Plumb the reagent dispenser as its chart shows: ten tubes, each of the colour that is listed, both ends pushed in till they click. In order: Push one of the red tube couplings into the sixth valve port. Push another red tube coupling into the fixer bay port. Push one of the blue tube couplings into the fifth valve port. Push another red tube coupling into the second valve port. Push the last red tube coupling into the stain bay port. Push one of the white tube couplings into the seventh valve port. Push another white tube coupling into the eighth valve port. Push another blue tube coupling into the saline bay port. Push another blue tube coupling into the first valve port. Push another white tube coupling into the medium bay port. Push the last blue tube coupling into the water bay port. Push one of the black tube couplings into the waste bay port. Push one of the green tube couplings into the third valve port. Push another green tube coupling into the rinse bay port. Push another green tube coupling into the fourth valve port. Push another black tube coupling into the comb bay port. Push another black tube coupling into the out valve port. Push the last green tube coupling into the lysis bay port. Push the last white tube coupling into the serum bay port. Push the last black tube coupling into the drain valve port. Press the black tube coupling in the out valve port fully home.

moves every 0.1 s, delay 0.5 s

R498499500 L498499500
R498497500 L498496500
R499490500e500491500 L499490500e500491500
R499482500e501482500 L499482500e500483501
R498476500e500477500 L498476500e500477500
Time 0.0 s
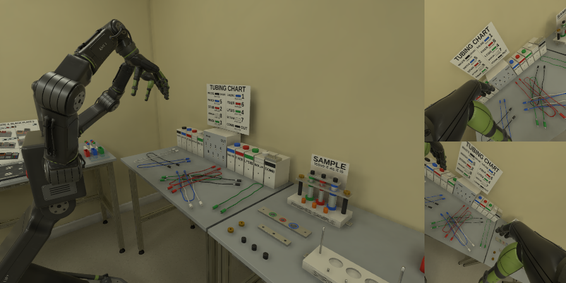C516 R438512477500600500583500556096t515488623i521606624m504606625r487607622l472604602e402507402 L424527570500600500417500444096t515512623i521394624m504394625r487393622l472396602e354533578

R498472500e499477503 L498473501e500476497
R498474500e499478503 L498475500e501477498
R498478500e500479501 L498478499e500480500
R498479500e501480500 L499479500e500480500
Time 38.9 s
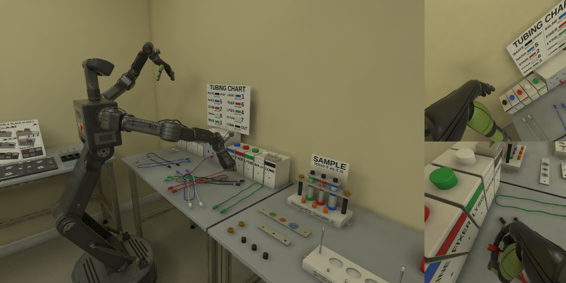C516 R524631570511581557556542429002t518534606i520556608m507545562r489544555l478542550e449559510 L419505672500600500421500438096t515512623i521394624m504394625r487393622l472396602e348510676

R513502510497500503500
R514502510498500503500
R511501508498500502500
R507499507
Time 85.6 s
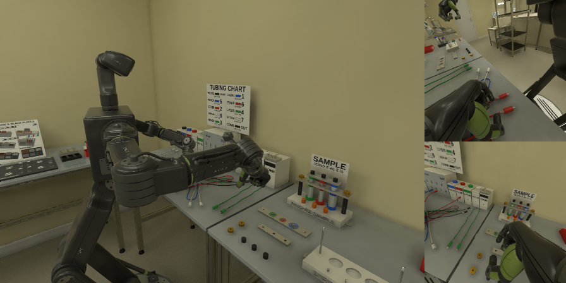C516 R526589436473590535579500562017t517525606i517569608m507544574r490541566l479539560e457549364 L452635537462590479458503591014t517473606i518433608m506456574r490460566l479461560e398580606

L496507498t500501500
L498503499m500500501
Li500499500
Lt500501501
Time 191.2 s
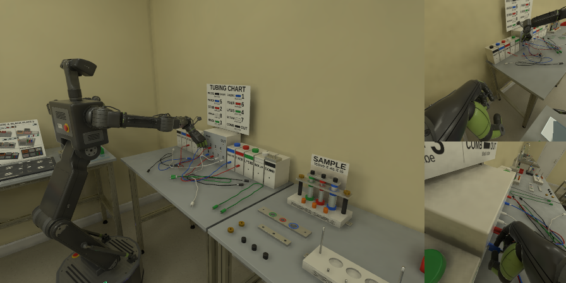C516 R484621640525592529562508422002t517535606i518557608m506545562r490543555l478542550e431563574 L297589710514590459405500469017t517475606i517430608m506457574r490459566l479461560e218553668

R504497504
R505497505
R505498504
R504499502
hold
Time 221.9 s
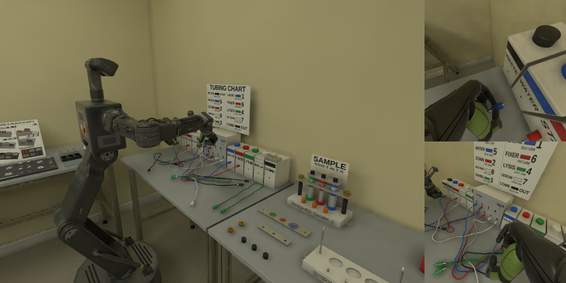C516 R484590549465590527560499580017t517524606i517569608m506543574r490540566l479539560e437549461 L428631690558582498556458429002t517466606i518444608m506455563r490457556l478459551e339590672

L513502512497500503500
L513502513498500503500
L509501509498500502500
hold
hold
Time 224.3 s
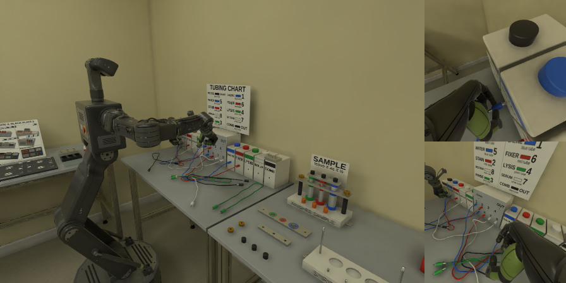C516 R484590549465590527560499580017t517524606i517569608m506543574r490540566l479539560e437549461 L436634696553584491555458428001t517466606i519444608m506455563r490457556l478459551e349587669

L501495502
L502496502500501500500
hold
hold
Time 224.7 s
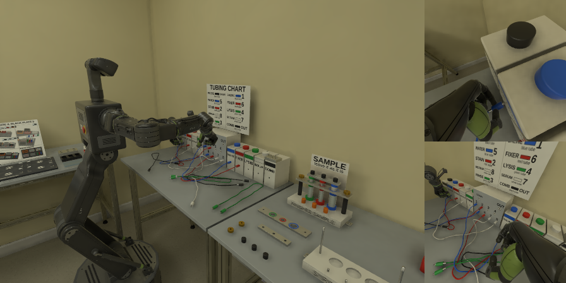C516 R484589549465590527560499580017t517524606i517569608m506543574r490540566l479539560e437549461 L437634697553584491555458428001t517466606i518444608m506455563r490457556l478459551e350586669

L502496501i504517488
L503496502t502482490i504518488
L505496504
L506495505
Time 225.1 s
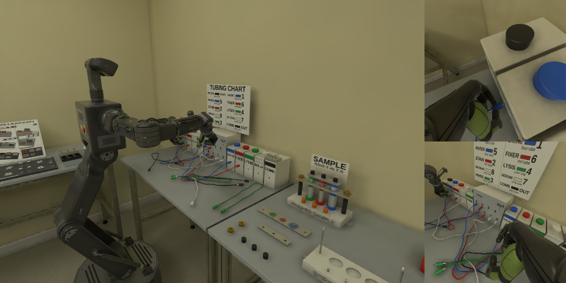C516 R484589549465590527560499580017t517524606i517569608m506543574r490540566l479539560e437549461 L437633697553585491555458428001t517466606i518444609m506455563r490457556l478459551e350586669

L506496504
L505498504
hold
hold
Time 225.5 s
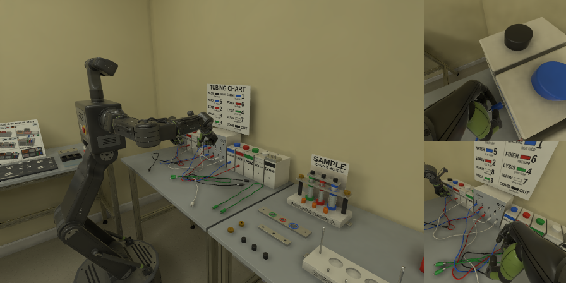C516 R484589549465590527560499580017t517524606i517569608m506543574r490540566l479539560e437549461 L437633697552585491555458428001t516466606i518444609m506455563r490457556l478459551e351585669

L501497500
L500497499
L498497498
L496497497
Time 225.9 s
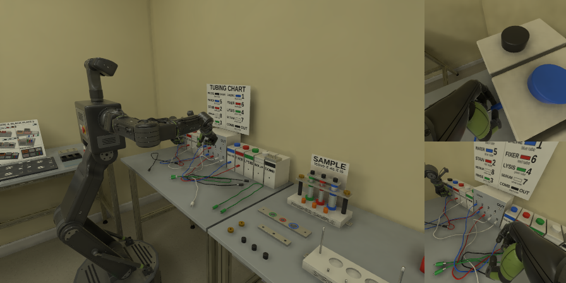C516 R484589549465590527560499580017t517524606i517569608m506543574r490540566l479539560e437549461 L438633698553585491555458428001t515465606i518444609m506455563r490457556l478459551e352585669

hold
hold
L499497499
L501496500
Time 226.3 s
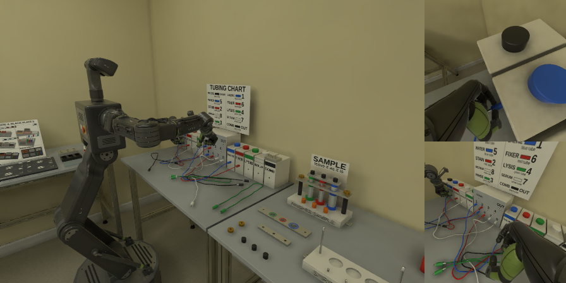C516 R484590550465590527560500580017t517524606i517569608m506543574r490540566l479539560e437549461 L438633698553584491555458428001t516465606i518444609m506455563r490457556l478459551e351585669

L502497501
L503498501
L503497502
L503497503
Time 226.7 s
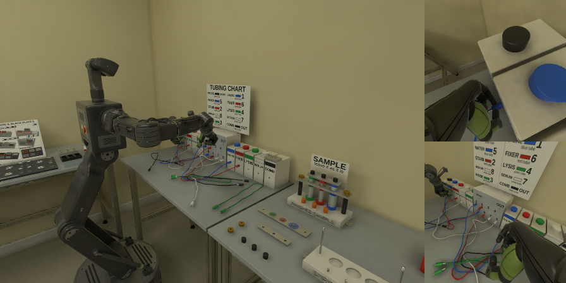C516 R485590549465590527560500580017t517524606i517569608m506543574r490540566l479539560e437549461 L438633698553584491555458428001t517466606i518444609m506455563r490457556l478459551e351586669

hold
hold
L499498500e498496503
L496498497e494499503
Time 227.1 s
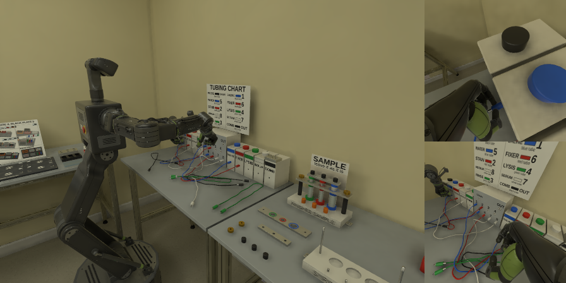C516 R484589549465590527560499580017t517524606i517569608m506543574r490540566l479539560e437549461 L438633698553585491555458428001t516465606i518444609m506455563r490457556l478459551e352585669

L496498497
hold
hold
L498498499t501487493i503514490
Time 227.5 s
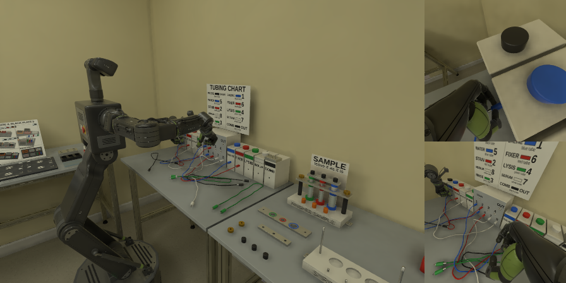C516 R484589549465590527560499580017t517524606i517569608m506543574r490540566l479539560e437549461 L438633698553584491555458428001t516465606i518444609m506455563r490457556l478459551e352585669

L500498500t500495498i501505497
Lt500501500i500499500
Lt500504501i499497500
Lt500505501i499496499
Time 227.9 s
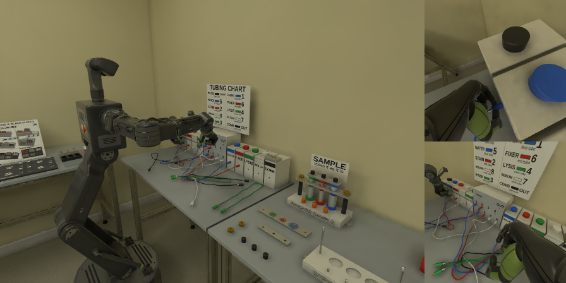C516 R485590550465590527560500580017t517524606i517569608m506543574r490540566l479539560e437549461 L438633698553584491555458428001t517465607i518444609m506455563r490457556l478459551e351585670

Lt499512499i499487498m500501505r500502504l500500503
L496496501t500507499i499488498m500500506r500501503l500501503
L492491501500499499500t500503499i499494499m500500506r500502507l501502506
L485486498501498498500m500500506r500501504l500501504
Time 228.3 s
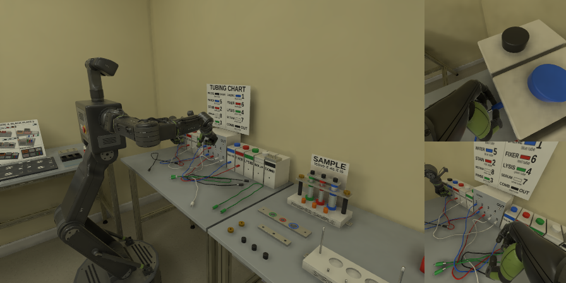C516 R484589549465590527560499580017t517524606i517569608m506543574r490540566l479539560e437549461 L438632698553584491555458428004t517467607i518441610m506455563r490457556l478459551e351585669

L481485495503497497500m500501505r500500504l500500503
L484488494503497496500i500501500r500500502l500500502
L489493495502497497500r500500502
L495496497m500500501
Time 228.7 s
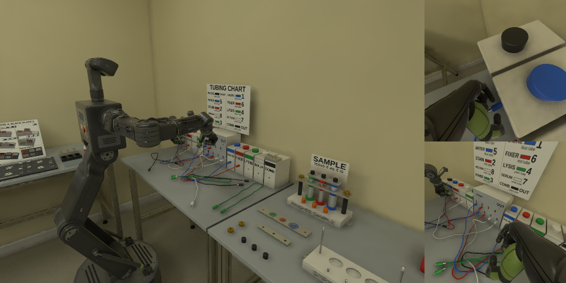C516 R484590549465590527560500580017t517524606i517569608m506543574r490540566l479539560e437549461 L437631698553584491555458428019t517476606i517429608m506455568r490458559l478459553e350584670

Lr500501501l501500501
Lr500501501
L498499501r500501501
L497498499
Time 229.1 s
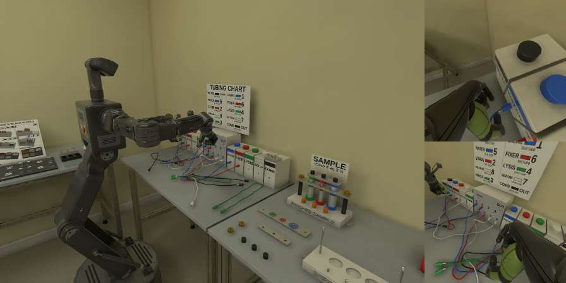C516 R484589549465590527560499580017t517524606i517569608m506543574r490540566l479539560e437549461 L431626696557582496556458429017t517475606i517430608m506456573r490459564l478460558e342586673

L495495492500501500500
L493492483501504500500
L490489476502512501500e487498506
L487487471503520502500e483495508
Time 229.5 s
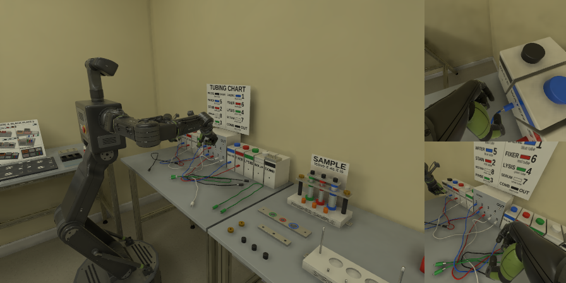C516 R484590549465590527560500580017t517524606i517569608m506543574r490540566l479539560e437549461 L431625696558582497556458429017t517475606i517431608m506456574r490460565l479461559e342586673

L486487469504524502500e482496507
L487490468504525502500e482496506
L487492469504525501500
L487493470505526501500
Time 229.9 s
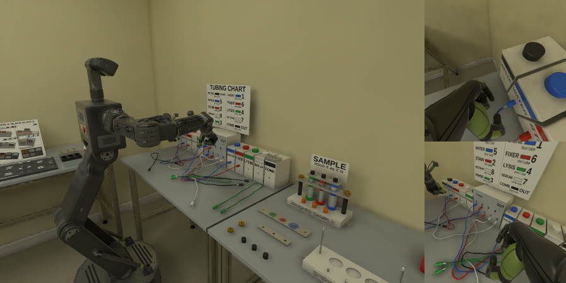C516 R484590549465590527560500580017t517524606i517569608m506543574r490540566l479539560e437549461 L429623691557582495553459426017t517475606i517431608m506456574r490460566l479461559e339586674

L487494469505526501500
L487495468504525500500
L487496468504525499500
L487497468505526499500
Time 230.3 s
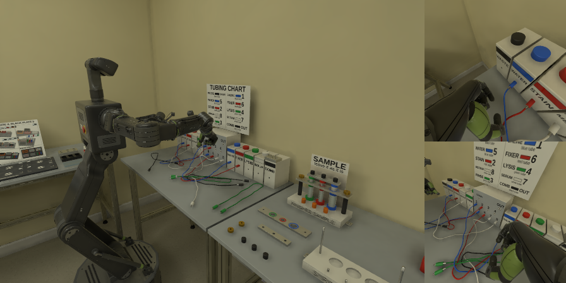C516 R484589549465590527560499580017t517524606i517569608m506543574r490540566l479539560e437548461 L424619677551584481525465410017t517475606i517431608m506456574r490460566l479461559e331584677

L487498468504526499500e487495504
L488499468504525498500e488495503
L488500468504525497500e488497502
L488501468504526497500e489498501
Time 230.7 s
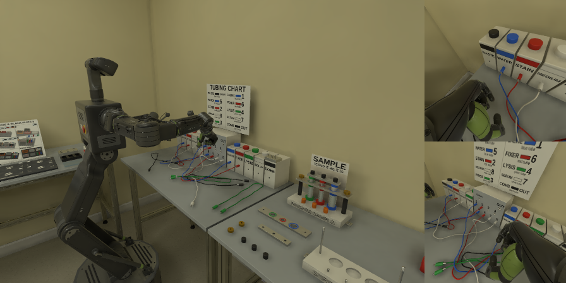C516 R484590549465590527560499580017t517524606i517569608m506543574r490540566l479539560e437548461 L418617662541586470489472405017t517475606i517431608m506456574r490460566l479461559e324583678

L488503469503525497500e490499500
L489503468503525497500
L488505468503526496500
L487507467502526496500
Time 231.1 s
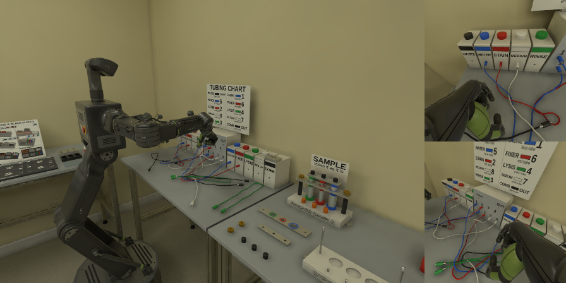C516 R484589549465590527560500580017t517524606i517569608m506543574r490540566l479539560e437549461 L413616648530588463453480414017t517475606i517431608m506456574r490460566l479461559e318582679

L487508467502525496500
L488508467502525495500
L488510467501525495500
L488513467500524495500
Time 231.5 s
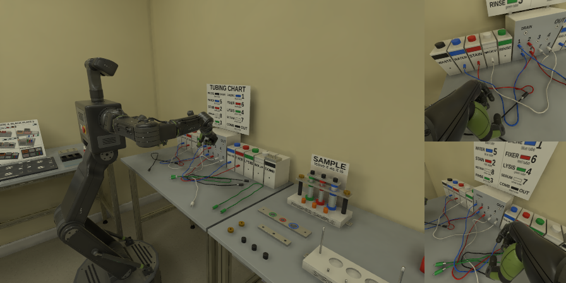C516 R484589549465590527560499580017t517524606i517569608m506543574r490540566l479539560e437549461 L408618634518589459423487438017t517475606i517431608m506456574r490460566l479461559e314582679

L489518467500521496500e506507497
L490521469500517497500
L493519477500510498500
L496516485
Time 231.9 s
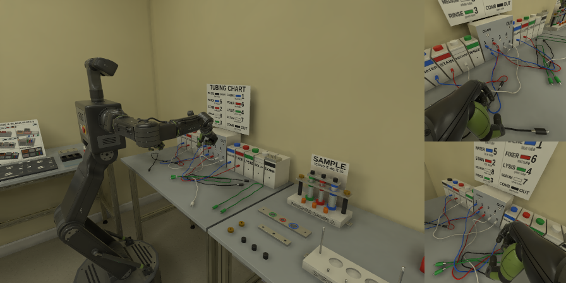C516 R484590549465590527560499580017t517524606i517569608m506543574r490540566l479539560e437549461 L403622619508590457404494471017t517475606i517431608m506456574r490460566l479461559e313583678

L497509493
L498502498
hold
hold
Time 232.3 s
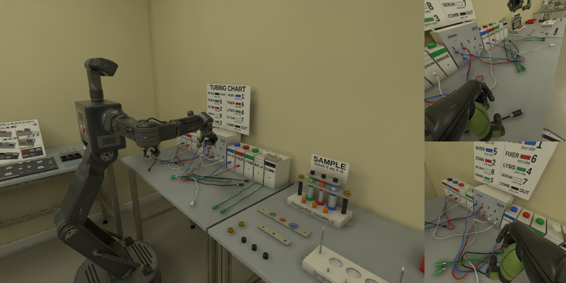C516 R484590549465590527560500580017t517524606i517569608m506543574r490540566l479539560e437549461 L398630605500590456400499500017t517475606i517431608m506456574r490460566l479461559e316588676

hold
L498511491500498500500
L497522482500497500500
L497523483
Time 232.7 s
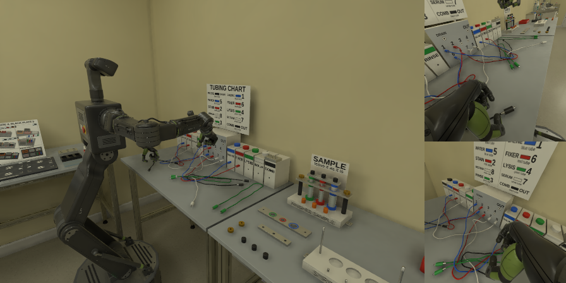C516 R484589549465590527560499580017t517524606i517569608m506543574r490540566l479539560e437549461 L398634602499590456400500501017t517475606i517431608m506456574r490460566l479461559e316590675

L498517490
L499511495
L499507497
L499503498
hold
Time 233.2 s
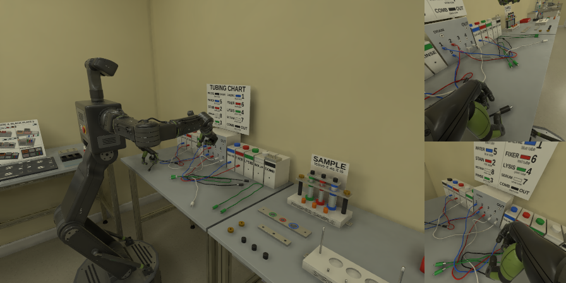C516 R484590549465590527560499580017t517524606i517569608m506543574r490540566l479539560e437549461 L397640597500590456400499498017t517475606i517431608m506456574r490460566l479461559e316597671

hold
hold
Lt500495500i500505500
hold
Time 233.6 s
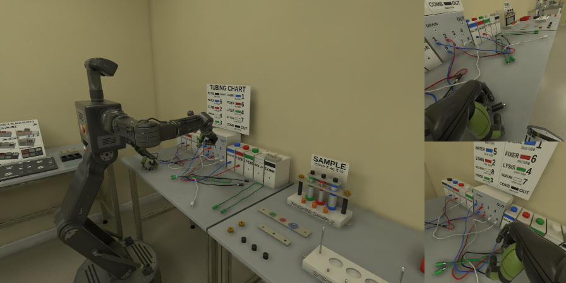C516 R484590549465590527560500580017t517524606i517569608m506543574r490540566l479539560e437549461 L397644595500590456400499498017t517475606i517431608m506456574r490460566l479461559e316599669

Li500505500
Li501505500
Lt500499500i500505500
Lt501498500i501505500
Lt500497500i500505500
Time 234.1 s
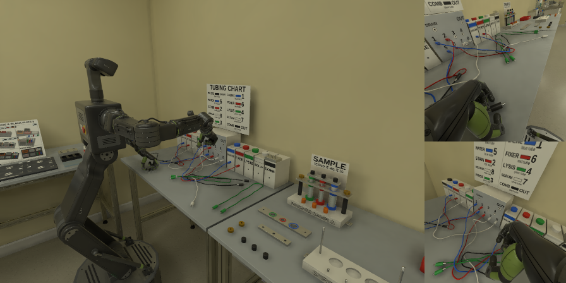C516 R484590549465590527560499580017t517524606i517569608m506543574r490540566l479539560e437549461 L397644595500590456400500498012t517472606i517434608m506456574r490460566l479461559e316599669

Lt500497500i501505500
Lt500496500i501505500
Lt500499499i500502499
Lt501495497i501505496m500500498r500499498l500500499
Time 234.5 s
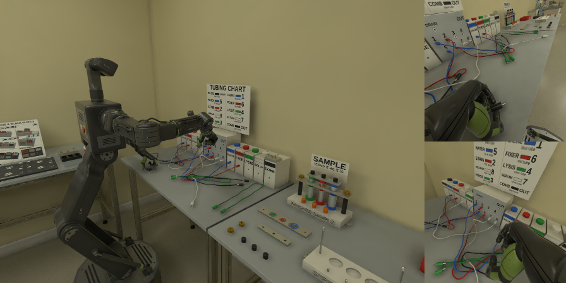C516 R484590549465590527560499580017t517524606i517569608m506543574r490540566l479539560e437549461 L397644595501590456400500498007t517470606i518439608m506456574r490460566l479461559e316599669

Lt501491495i501509494m500500497r500500497l500500497
Lt501490495m500500497r500500497
Lt501489495i502511495m500500497r500500497l501500498
Lm500500497r500500497l501499498
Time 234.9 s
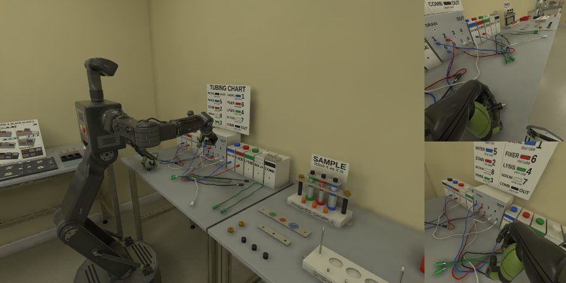C516 R484590549465590527560499580017t517524606i517569608m506543574r490540566l479539560e437549461 L397644595501590456400500498003t517468607i519443609m506456574r490460566l479461559e316599669

Lm500500497r500500497l501499498
Lm500500497r500500497l500500498
Lm500500497r500499497l500500498
hold
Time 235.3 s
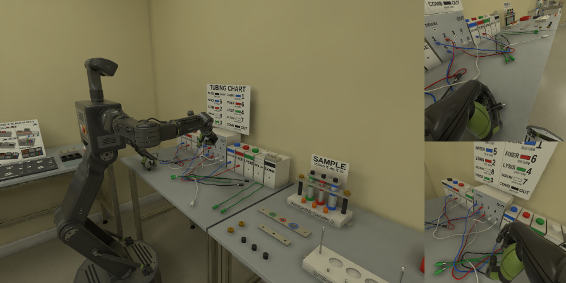C516 R484590549465590527560499580017t517524606i517569608m506543574r490540566l479539560e437549461 L397644595500590456400500498002t518466606i518443608m506456571r490460562l479460556e316599669

Lm500500497r499499498l500499498
hold
hold
L498490501t502486492i503514491m500499499r500498499l500499499
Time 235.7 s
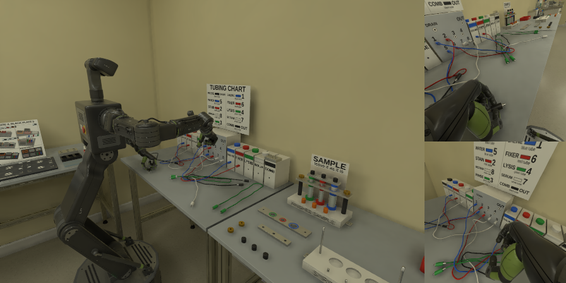C516 R484590549465590527560499580017t517524606i517569608m506543574r490540566l479539560e437549461 L397644595501590456400500498001t518466606i518443608m506456567r491460559l479460553e316599669

L498478503t502485491i504515490
L499467512500498500500t502483491i504516490m500499499
L501461521500495500500e499477516
L501465528500488501500
L500474532499481503500
